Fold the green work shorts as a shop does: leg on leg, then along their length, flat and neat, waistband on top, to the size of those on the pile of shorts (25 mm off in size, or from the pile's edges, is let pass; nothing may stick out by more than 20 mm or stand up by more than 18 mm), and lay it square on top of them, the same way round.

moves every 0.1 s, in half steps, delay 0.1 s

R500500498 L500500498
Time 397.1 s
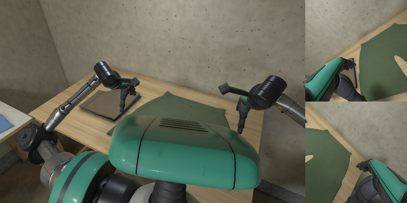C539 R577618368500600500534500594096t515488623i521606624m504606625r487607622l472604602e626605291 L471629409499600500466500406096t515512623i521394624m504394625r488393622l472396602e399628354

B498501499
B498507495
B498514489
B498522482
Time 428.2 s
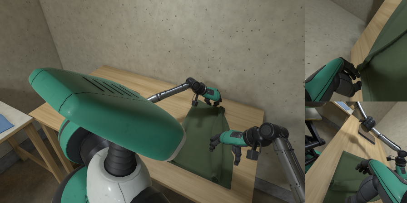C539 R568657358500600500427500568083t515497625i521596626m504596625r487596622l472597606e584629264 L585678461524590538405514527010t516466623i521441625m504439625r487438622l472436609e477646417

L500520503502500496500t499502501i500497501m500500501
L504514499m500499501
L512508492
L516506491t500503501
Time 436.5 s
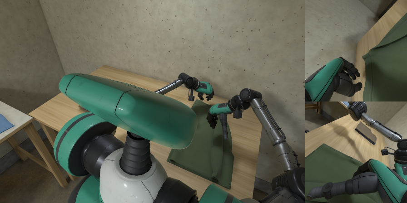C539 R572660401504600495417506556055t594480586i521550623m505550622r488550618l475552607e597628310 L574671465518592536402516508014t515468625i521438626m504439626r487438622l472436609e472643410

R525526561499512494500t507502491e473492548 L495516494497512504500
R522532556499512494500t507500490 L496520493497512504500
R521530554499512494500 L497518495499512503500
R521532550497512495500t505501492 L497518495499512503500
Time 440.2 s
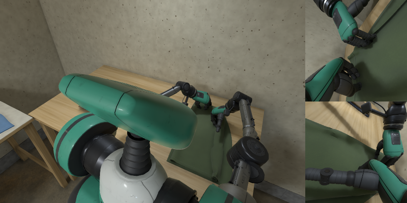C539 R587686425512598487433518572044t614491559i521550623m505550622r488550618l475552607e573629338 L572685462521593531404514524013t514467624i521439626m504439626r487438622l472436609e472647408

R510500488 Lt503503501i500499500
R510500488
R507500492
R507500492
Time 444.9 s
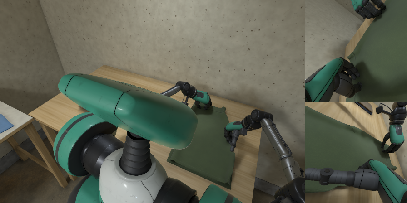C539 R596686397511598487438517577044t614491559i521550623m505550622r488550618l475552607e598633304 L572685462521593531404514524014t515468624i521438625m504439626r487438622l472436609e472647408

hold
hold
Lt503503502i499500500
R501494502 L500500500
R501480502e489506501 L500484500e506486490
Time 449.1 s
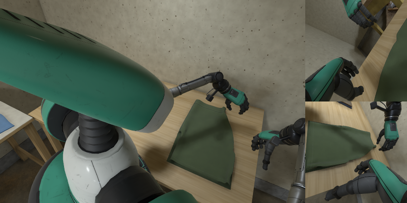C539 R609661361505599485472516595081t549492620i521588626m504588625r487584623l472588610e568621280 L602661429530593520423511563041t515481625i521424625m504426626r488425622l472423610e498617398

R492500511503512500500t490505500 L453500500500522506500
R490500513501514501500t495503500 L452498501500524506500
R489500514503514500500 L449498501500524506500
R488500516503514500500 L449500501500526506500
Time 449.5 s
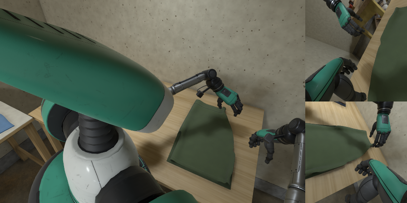C539 R607661363503599486481514597071t517503625i521590626m504589625r487590622l473592608e568623279 L592661429530594516434509574070t515496625i521411625m504410626r488411622l472409609e492622402

R488500516503514500500 L449500498500526506500
R489500517503516500500 L449500498500528506500
R488502519503516500500 L449500498500528506500
R486502520504516498500 L449500498500528506500
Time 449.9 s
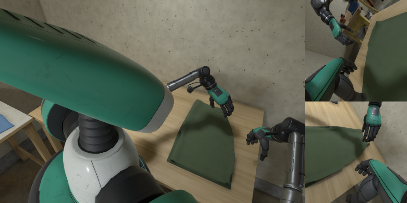C539 R605661367502599488490512599070t515504625i521590626m504589625r487590622l473592608e567624279 L583661428530595512447506584071t515496625i521411625m504410626r488410622l472409609e487625405

R485502522504516498500 L449500495500530506500
R485502519503516500500 L452498495500530506500
R486502520504518501500 L455498493500530506500
R486502520504518501500 L456500491500530506500
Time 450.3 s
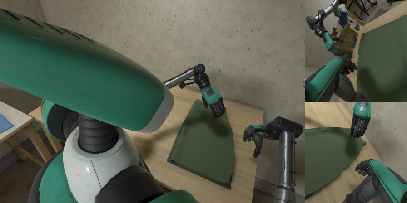C539 R602662372501600490503510599070t515504625i521590626m504589625r487590622l473592608e566627280 L571661427529596506468504595071t515496625i521411625m504410626r488410622l472409609e483626408

R485504522504516498500 L456504491502530504500
R485504522504516498500 L457504490500530503500
R484504523503516500500 L459506491500530503500
R484504523503516500500 L460508490502530504500
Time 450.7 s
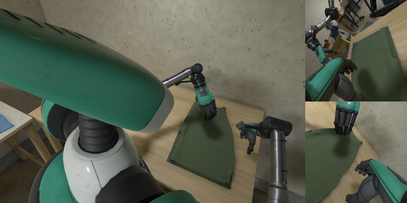C539 R599663376499600493516507599070t515504625i521590626m504589625r487590622l473592608e564629280 L562662425527596501490502599071t515496625i521411625m504410626r488410622l472409609e480627409

R485506522503516500500 L464510488502530504500
R486510520503516500500 L466510489500528503500e487498510
R485514522504516498500 L467512491500526503500e483494515
R484520523503516497500 L469514489500526503500e483492515
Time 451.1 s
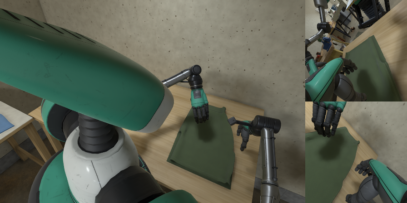C539 R596665381498600495527505596070t515504625i521590626m504589625r487590622l473592608e562630283 L554664423525597496512501599071t515496625i521411625m504410626r488410622l472409609e477628411

R485524522503514497500 L471516489500526503500e486492514
R486526520503512500500 L474516492501524501500e488490513
R486528520503512500500 L477516492501522501500e489490512
R486526520501512499500 L479516493500522503500e493488510
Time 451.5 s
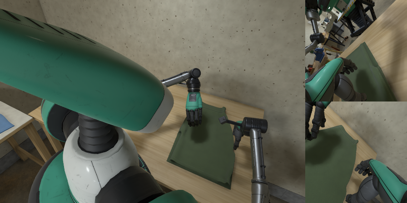C539 R593670386499600497537503593070t515504625i521590626m504589625r487590622l473592608e560633285 L548667420523597493530500595071t515496625i521411625m504410626r488410622l472409609e474626414

R486526517501512499500 L481524493500520503500e495492509
R488524516503510497500 L483528495501516501500e493494507
R488522516504510498500 L486538495500514500500e496496504
R490518513503508500500 L487540496500512500500
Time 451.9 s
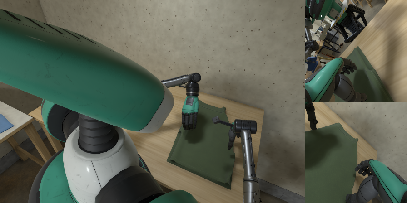C539 R590675390500600499545501589070t515504625i521590626m504589625r487590622l473592608e557635288 L544672419520597490543500590071t515496625i521411625m504410626r488410622l472409609e472624416

R496512507 L491528497500508500500
hold
hold
hold
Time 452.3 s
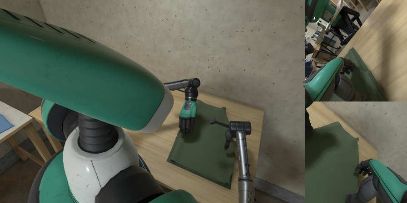C539 R589678392500600500548500588070t515504625i521590626m504589625r487590622l473592608e555636289 L542678418520597489549500587071t515496625i521411625m504410626r488410622l472409609e472625415

hold
hold
L501498499
R500498500500502500500
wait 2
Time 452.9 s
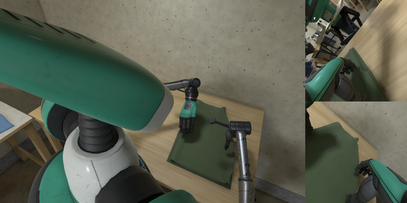C539 R589678392500600500549500587070t515504625i521590626m504589625r487590622l473592608e555636289 L542678418520597489549500587071t515496625i521411625m504410626r488410622l472409609e472625415

hold
R499504499 L501502499
R500508500 L503506497499500501500
R500512500 L504510496
R499512501 L504512496500502503500
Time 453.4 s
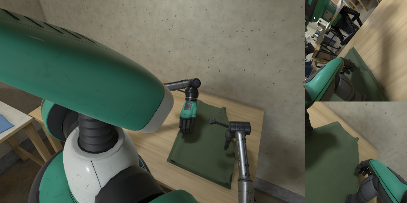C539 R589679392500600500549500587070t515504625i521590626m504589625r487590622l473592608e555636289 L542678418519597489548500587071t515496625i521411625m504410626r488410622l472409609e473625415

R499514501 L503514494500502503500
R500516500 L503514494500500503500
R499516499 L501514499500500503500
R499514499 L501514499
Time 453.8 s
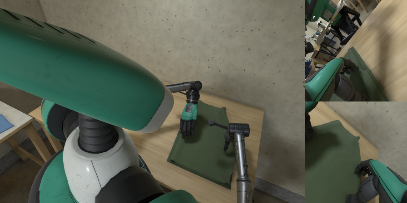C539 R589682392500600500549500587070t515504625i521590626m504589625r487590622l473592608e554637289 L543681417517598488549502587071t515496625i521411625m504410626r488410622l472409609e475625413

R500514500 L500514500
R500514500 L500514500
R500512500 L500512500
R500508500 L500510500
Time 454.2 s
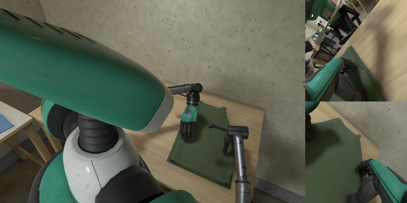C539 R589685392500600500549500587070t515504625i521590626m504589625r487590622l473592608e554638289 L543684417517598488549502587071t515496625i521411625m504410626r488410622l472409609e476626412

R500504500
hold
Li501500500
Ri499500500m501501501
R500502500t500501500i499498500m501497501r500498500l500495501 L500502500499500501500t500498500i501503500m500503500r500502500l500503501
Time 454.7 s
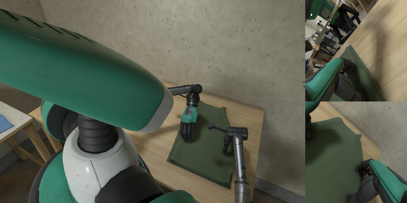C539 R589686392500600500549500587070t515504625i521590625m504589625r487590622l473592608e553638289 L543686417517598488549502587071t515496625i521410625m504410626r488410622l472409609e476626412

R500504500t500504500i500495500m500495500r500495500l500493501 L500504500t500496500i500506500m500505500r500504500l500505501
R500506500l500494501 L500506500499502504500l500504500
Ri500495500m500495500r500495500l500495500 L500506500t500496500i500506500m500505500r500504500l500501499
R499506499t500504500i500495500m500495500r500495500l500496500 Lt500495500i500506500m500505500r500504500l499498499
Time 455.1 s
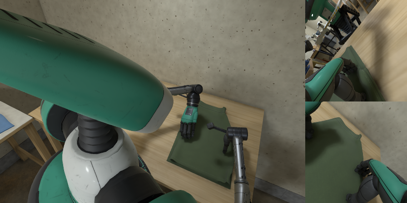C539 R589686392500600500549500587065t515506625i521586625m504586625r487586622l473585609e553638289 L543686417515598487550504587066t515496624i521414625m504415626r488414622l473417611e478626411

Ri500495500m500495500r500495500l500496500 Li500506500m500505500r500505500l499497498
Rt500504500i500495500m500495500r500495500l500496500 Lt501495500m500505500r500505500l499492498
Rt500504500i500495500m500495500r500495500l500496500 Lt501495500i500505500m500505500r500505500
Rt500505500i500495500m500495500r500495500l500496500 Lt501494500i500505500m500506499r500505500
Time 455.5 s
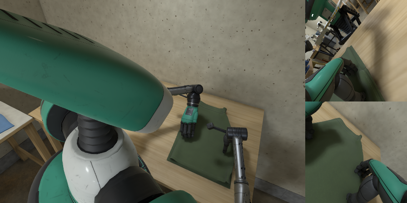C539 R589686392500600500549500587059t515508625i521582625m504581625r487580622l473579609e553638289 L543686416515598487550503587059t514493624i521417625m504421626r488420622l473413610e478626411

Ri500495500m500495500r500495500l500496500 Lm500506499r500505500
Rt500505500i500495500m500495500r500495500l500496500 Lt501494500i500505500m500505500r500506500
Rt500505500i500495500m500495500r500494500l500496500 Lt501494500m500504500r500506499
Rt500506500i500495500m500495500r500494500l500496500 Lt501494500i501505500m500504500r500506499
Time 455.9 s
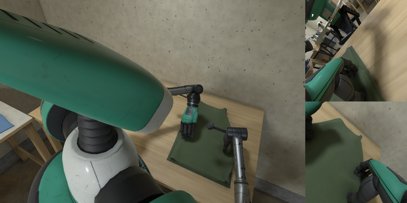C539 R589686392500600500549500587053t515510624i521578626m504577625r487575622l473574609e553638289 L543686416515598487550504587053t514491624i520419625m504427625r488425622l472409609e478626411

Rt500506500i500495500m500495500r500494500l500496500 Lt501494500m500505500r500505500
Rt500506500i500494500m500495500r500494500l500495500 Lt501494500i500505500m500505500r500504500
Rt500506500i500494500m500495500r500494500l500495500 Lt501494500i500505500m500505500r500504500
Rt500506500i500494500m500495500r500494500l500495500 Lt501494500i500505500m500505500r500505500
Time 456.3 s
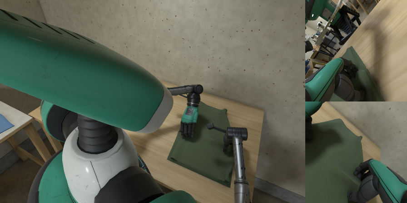C539 R589686392500600500549500587043t515514625i521573626m504571625r487566622l473568609e553638289 L543686416515598487550504587044t514487624i521422625m504433625r488433622l472409609e478626411

Rt500507500i500494500m500495500r500494500l500495500 Li500505500m500505500r500505500
Rt500507500i500493500m500495500r500494499l500494500 Lt501494500i500505500m500505500r500505500
Rt500508500i500493500m500495500r500494499l500494500 Li500505500m500505500r500505500
Rt500508499i500493499m500495500r500494500l500494500 Lt501494500i500506500m500505500r500505500
